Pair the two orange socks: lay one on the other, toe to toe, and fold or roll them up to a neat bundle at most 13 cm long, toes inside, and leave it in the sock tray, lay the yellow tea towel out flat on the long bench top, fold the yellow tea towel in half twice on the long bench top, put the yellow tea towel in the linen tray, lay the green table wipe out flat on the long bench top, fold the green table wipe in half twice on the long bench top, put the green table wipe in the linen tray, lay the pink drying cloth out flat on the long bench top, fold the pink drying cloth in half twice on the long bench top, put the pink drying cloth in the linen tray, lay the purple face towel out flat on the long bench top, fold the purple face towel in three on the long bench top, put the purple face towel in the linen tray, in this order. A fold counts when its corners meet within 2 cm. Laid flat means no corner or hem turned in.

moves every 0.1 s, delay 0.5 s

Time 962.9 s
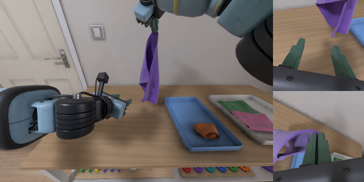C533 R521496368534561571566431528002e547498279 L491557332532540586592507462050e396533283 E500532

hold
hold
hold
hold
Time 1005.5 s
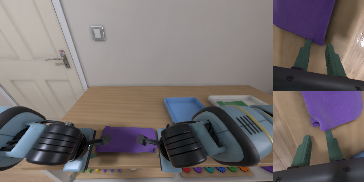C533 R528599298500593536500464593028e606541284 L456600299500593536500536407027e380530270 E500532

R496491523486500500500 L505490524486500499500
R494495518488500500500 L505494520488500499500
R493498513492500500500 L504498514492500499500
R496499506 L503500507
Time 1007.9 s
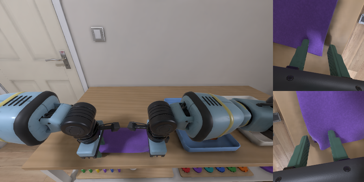C533 R518603301498599511498489599036e595544289 L464604300501599511502511401036e389532278 E500532

hold
hold
R501499500496500499500 L499502501499500500495
R502497500493500499494 L499502502499500500490
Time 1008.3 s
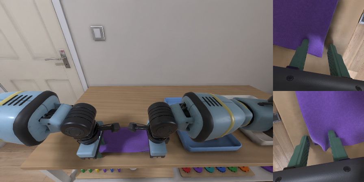C533 R518602300498599511498489599036e595542289 L464603300501599511502511401036e390529278 E500532

R502496500494500500500 L499502503
R501497500495500500494 L499502503499500500494
L500502503
R499500501499500500494 L500502503498500500494
R500500501 L500501503
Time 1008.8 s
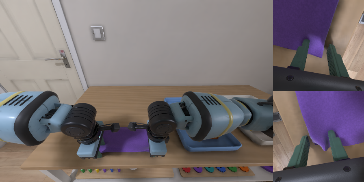C533 R518602300498600507498493600030e595542289 L463603300501599511503511401026e390529278 E500532

R500500501500500500493 L500502503499500500493
L500502503
R500500501500500500494 L499502503499500500495
L499502503
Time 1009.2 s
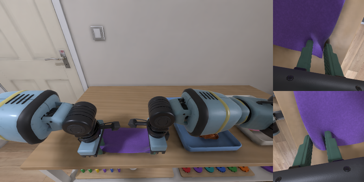C533 R518601300498600502498498600019e595542289 L463603301501600510502510401017e390529278 E500532

R501501501500500500494 L500502503
R501501501500500500494 L500502503499500500500
R501501500500500500495 L500502504
R500500500500500500495
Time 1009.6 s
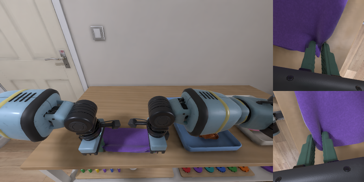C533 R518601301498600502498498600013e595542289 L463603302501600509502509400008e390529279 E500532

R500501501500500500495
R500501501
hold
hold
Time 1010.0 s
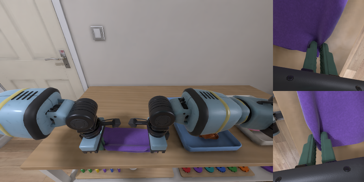C533 R519601301498600502498498600010e595542289 L464603304502600508503508400008e390530279 E500532

hold
hold
R501498500501500499500 L499499501
R501494501502500499500 L498495501501500501500
